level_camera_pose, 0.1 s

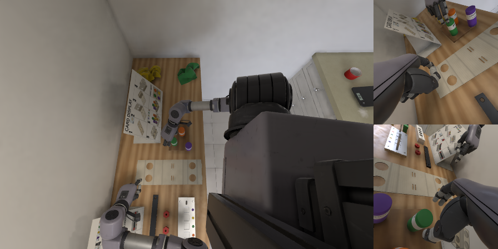R -90 853 213, 0 100 1, -54 1 -84, 65, tips 15 7 124, 24 86 126, 5 86 125, -11 40 66, -27 37 59. L -260 815 -87, 0 99 -14, 1 -14 -99, 0, tips 33 -78 95, 26 -110 121, 5 -40 64, -11 -38 59, -27 -36 55. Base. Camera 1854, 0 94 34, 100 0 0
R477713303500600501446501416065t500500500i500500500m500500500r500500500l500500500 L435704228500599486501486401000t500500500i500500500m500500500r500500500l500500500 B500500500

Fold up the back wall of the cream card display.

R476709296503600503443504418067m500502500 L438705230500599486501486401000t501500500
